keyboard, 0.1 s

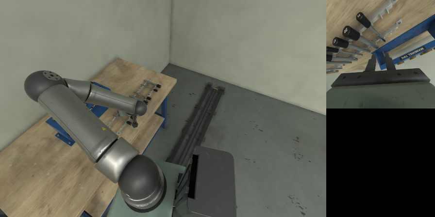R -251 718 525, -60 66 44, -76 -31 -57, 26. Base. Camera 827, 0 80 60, 100 0 0

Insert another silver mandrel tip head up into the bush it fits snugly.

> d6 f5 s6 i3 q3
